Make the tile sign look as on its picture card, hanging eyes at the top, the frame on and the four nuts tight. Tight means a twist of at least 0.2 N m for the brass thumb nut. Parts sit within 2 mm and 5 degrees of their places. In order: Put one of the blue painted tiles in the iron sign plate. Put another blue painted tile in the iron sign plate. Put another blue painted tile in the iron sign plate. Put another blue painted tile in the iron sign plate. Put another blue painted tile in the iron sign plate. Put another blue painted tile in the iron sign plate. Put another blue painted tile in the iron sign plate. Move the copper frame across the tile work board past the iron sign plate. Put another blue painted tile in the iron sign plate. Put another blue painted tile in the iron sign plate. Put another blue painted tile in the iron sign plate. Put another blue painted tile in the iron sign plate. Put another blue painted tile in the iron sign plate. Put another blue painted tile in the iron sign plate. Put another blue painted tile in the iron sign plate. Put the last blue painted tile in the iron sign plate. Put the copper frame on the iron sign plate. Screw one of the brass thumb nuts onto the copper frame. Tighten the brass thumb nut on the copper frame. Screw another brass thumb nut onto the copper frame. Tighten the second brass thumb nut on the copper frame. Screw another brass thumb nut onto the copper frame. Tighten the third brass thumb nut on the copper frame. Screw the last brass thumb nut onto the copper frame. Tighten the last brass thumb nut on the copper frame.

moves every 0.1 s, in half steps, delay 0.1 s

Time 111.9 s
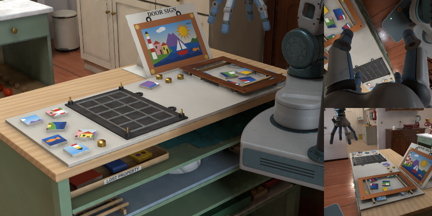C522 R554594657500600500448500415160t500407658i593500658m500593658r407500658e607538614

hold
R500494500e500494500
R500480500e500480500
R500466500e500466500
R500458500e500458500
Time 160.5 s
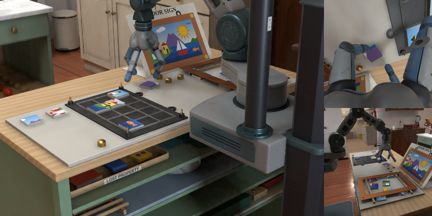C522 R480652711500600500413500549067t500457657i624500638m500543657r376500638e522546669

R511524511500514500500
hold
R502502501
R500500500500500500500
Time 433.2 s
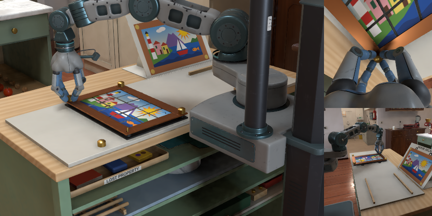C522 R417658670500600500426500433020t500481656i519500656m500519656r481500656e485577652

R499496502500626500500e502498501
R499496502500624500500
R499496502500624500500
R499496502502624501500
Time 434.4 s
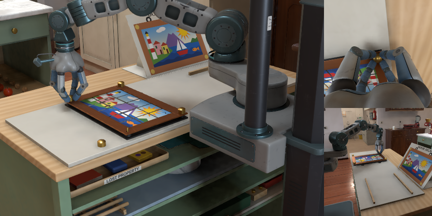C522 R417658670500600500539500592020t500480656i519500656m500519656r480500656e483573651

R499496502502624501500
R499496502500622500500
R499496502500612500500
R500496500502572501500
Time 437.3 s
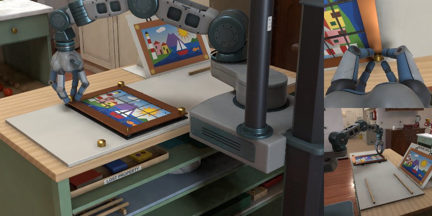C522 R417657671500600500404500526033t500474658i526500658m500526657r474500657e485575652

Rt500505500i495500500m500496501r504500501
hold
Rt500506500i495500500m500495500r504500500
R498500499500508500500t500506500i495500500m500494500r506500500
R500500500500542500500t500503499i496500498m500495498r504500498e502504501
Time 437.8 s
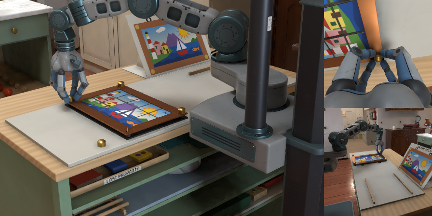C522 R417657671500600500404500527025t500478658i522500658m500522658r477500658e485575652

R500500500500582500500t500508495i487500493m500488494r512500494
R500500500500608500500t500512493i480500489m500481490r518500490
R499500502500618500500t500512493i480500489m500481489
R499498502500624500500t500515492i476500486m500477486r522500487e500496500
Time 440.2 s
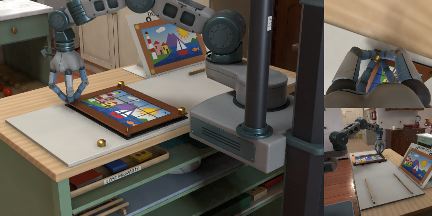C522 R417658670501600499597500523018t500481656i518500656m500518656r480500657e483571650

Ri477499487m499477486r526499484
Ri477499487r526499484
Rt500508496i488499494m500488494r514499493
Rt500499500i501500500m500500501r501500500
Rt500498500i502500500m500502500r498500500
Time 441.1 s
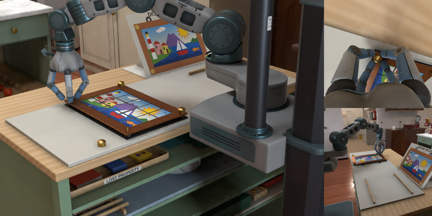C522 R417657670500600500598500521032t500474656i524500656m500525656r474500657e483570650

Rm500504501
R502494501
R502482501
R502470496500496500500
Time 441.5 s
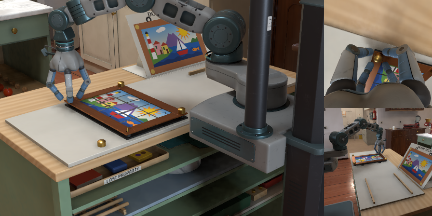C522 R417656670500600500598500521041t500470657i530500657m500531657r469500657e483570650

R505460489500488500500t500499500
R511464479500472500500e520480493
R518478466498454499500
R525494450498432499500
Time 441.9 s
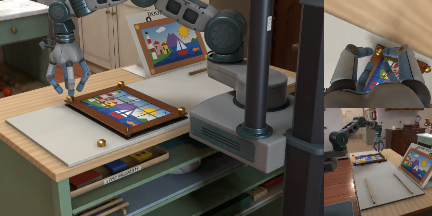C522 R419650667500600501594500534042t500469657i530500657m500531657r469500657e485566649

R531500431500412500500
R536500418500400500500
R540500415500392500500
R539500412499386497500e533478466
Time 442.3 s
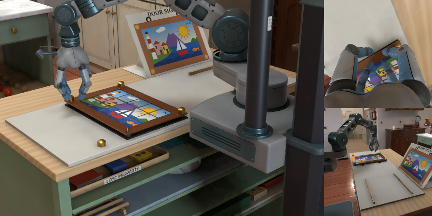C522 R425649653499600500554500584042t500469657i530500657m500531657r469500657e492560644

R539500410499384497500e533482466
R541498411498386499500
R543500412500386500500
R543500412500386500500
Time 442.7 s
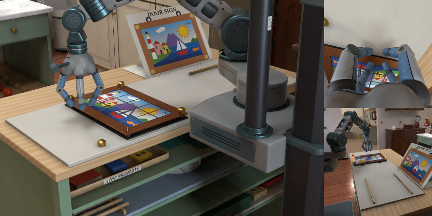C522 R433649634499600500474500597042t500469657i530500657m500531657r469500657e499555637

R543500412501386498500
R540498413499386497500
R541498411499384497500e523490466
R539500412498388499500e523496466
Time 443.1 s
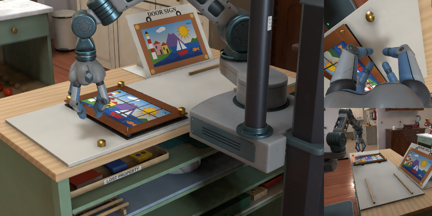C522 R442649615500600500411500546042t500469657i530500657m500531657r469500657e504550629

R539500416500392500500
R532504427500404500500
R527512440501422498500
R522522457501444498500
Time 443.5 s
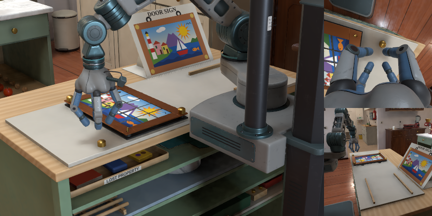C522 R449650599500600500404500474042t500469657i530500657m500531657r469500657e508549621

R514528471500462500500
R507524483498480499500
hold
R500502500500500500500
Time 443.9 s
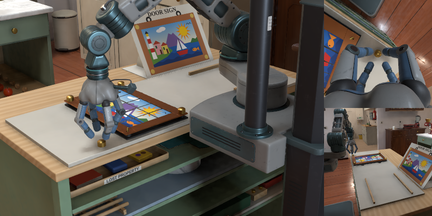C522 R452655593500600500413500451042t500469657i530500657m500531657r469500657e508550618

hold
R500500500500500500500
R499502502
R498518504
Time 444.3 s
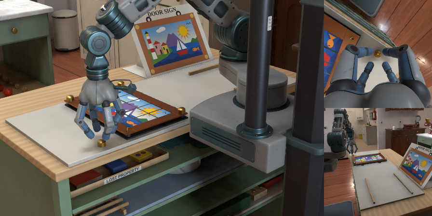C522 R452655593500600500413500451042t500469657i530500657m500531657r469500657e507550618

R498536504
R497540501
R498528499
R500514500
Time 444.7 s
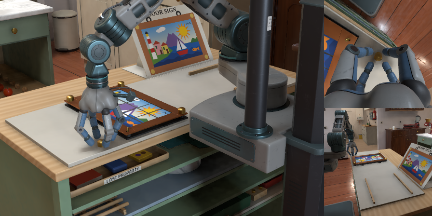C522 R451661594501600500413501451042t500469657i530500657m500531657r469500657e505553617

hold
hold
Rt500505500i495500500m500494500r505500500
Rt500511500i489500500m500488500r512500500
Rt500511500i489500500m500488500
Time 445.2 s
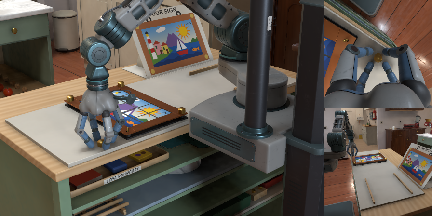C522 R451662594500600500413500451041t500470657i529500657m500530658r470500657e504553617

Rt500502499i496500499m500495498r504500499
Rt500505498i491500497m500490496r508500497
Rt500508496i486500493m500486493r513500493
Rt500510496i485500493m500486493r514500493
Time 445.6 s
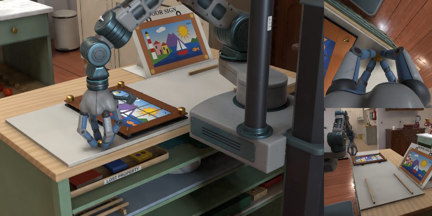C522 R452662594500600500413500451023t500478657i521500657m500521657r479500657e504553617

Rm500487494
Rt500504498i491500496m500492496r508500496
R500498500
R500496500
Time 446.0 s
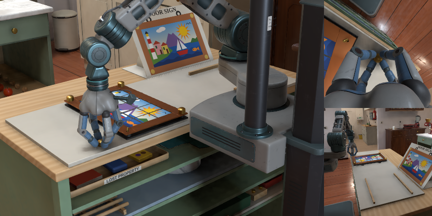C522 R452662594500600500413500451020t500480656i519500657m500519656r480500656e504554617

R500486500t500505498
R502474501500498500500
R504462502500492500500
R506456502500482500500
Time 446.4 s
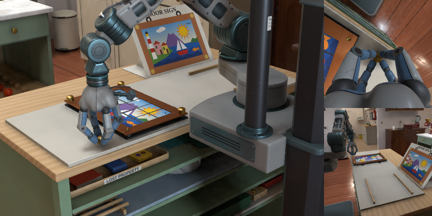C522 R452659594500600500413500450020t500480656i519500657m500519656r480500656e505552617

R508452506500464500500
R514454508500444500500
R521470513500424500500t500506497i489500494m500490495r511500495
R523486518500408500500t500507497i487500494m500488495r512500495
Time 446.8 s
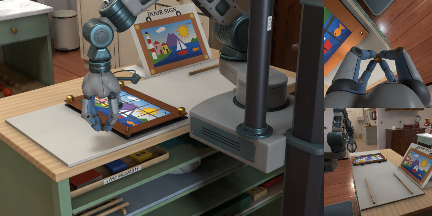C522 R454649595500600500433500426020t500480656i519500657m500519656r480500656e510547619

R524498521501396498500t500508497m500487494r513500494e523496512
R527500520501390498500i487500494
R529500519500388500500
R527500518500388500500
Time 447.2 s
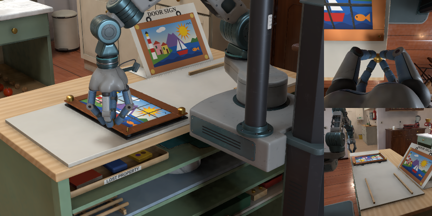C522 R459649599500600500502500400019t500480656i519500656m500519656r480500656e515545622

R527500520502388501500
R527500520502388501500
R527500520500392500500
R523500518500400500500
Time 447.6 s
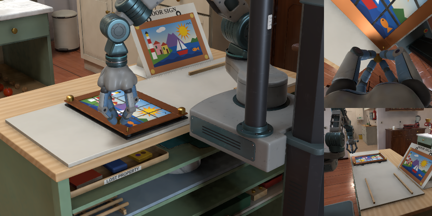C522 R465649603500600500574500432019t500480656i519500656m500519656r480500656e519542624

R522500515500416500500e518494509
R517500511500432500500e517500507
R512510507501454498500
R507518505500472500500
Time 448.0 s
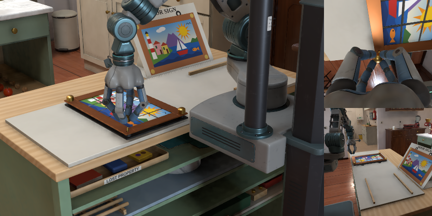C522 R469649606500600500598500483019t500480656i519500656m500519656r480500656e523540626

R504522502500486500500
R502516501
R500508500t500505498i492500496m500492496r508500496
hold
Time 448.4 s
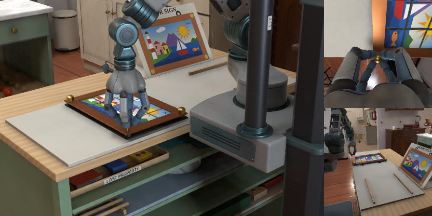C522 R470653606500600500600500492019t500480656i519500656m500519656r480500656e522541625

hold
hold
R500502500500478500500
R500508500500458500500
R500510500500466500500i490501496m500491496r509501496
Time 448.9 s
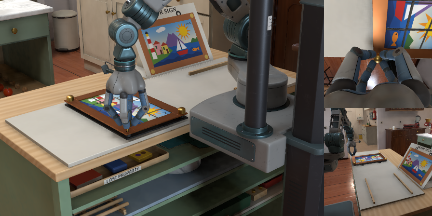C522 R470653606500600500600500497020t500480657i519500656m500519656r480500656e522542625

R500512500t500506497i489501495m500489495r511501495
R500512500i491501496m500491496r509501496
R500512500t500505497m500492496r508501496
R500508500t500505498i491501496r508501497
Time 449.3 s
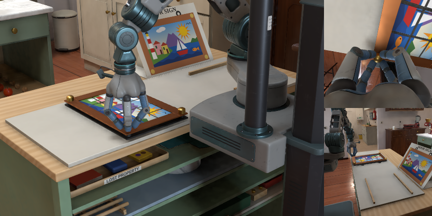C522 R470656606500600500599500512020t500480656i519500657m500519656r480500656e520542625

R500504500i491501496
R499502497
Ri490501496m500491496r509501496
hold
Rt500507497i488501494m500488495r511501495
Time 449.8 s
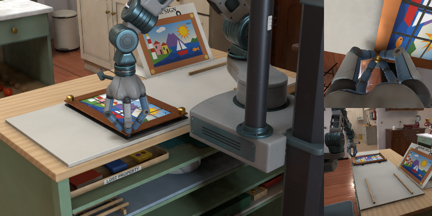C522 R470657606500600500599500512020t500480656i520500657m500519656r481500656e519543624

Rt500508496i486501493m500487494r512501494
R500502500500526500500i486501493r512501494
R500502500500572500500i487501493r512501494
R501502498500608500500i487501494r512501495
R501502498500624500500
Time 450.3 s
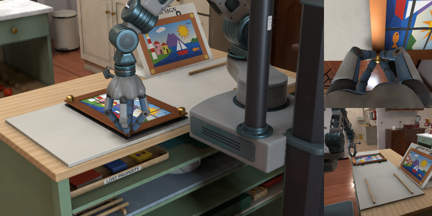C522 R470657606500600500598500479019t500481656i519500656m500519656r481500656e520543625

R501502498500626500500e503508499
R501502498500626500500
R500502500500626500500
R500502500500624500500i487501494r512501494
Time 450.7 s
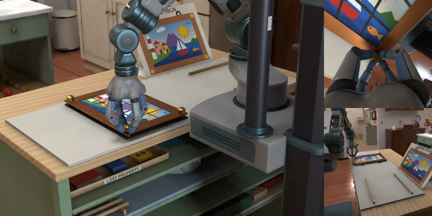C522 R470657606500600500544500410019t500481656i519500657m500519656r481500657e520544625

R500502500500624500500e504508500
R501502498500624500500i487501494r512501494
R501500498498624499500i487501493r512501494
R500502500498624499500
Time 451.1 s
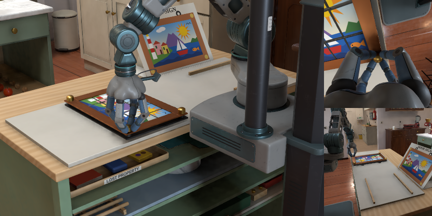C522 R470657606500600501458500409019t500481656i519500656m500519656r481500657e521544624

R500502500500624500500
R500500500500624500500e503506499
R500500500500624500500i487501494r512501494
R501500498498624499500
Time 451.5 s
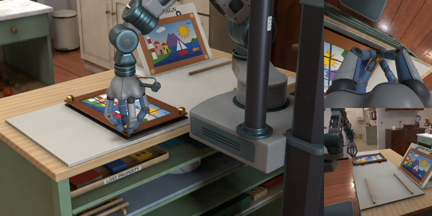C522 R470657607500600500403500477019t500481656i519500656m500519656r481500656e521545624

R501500498498624499500t500507497i487501494r512501494
R501500498500624500500i487501494r513501494e507508499
R501500498500624500500i487501494r513501494
R501500498499624502500i487501494r513501494
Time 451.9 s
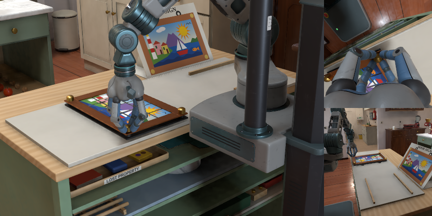C522 R470657607500600500421500562019t500481656i519500656m500519656r481500656e522546624

R501502498499624502500i487501494r513501494
R501500498500624500500i487501494r513501494
R501500498500624500500i487501494r513501494e507508499
R501502498500624500500i487501494r512501494
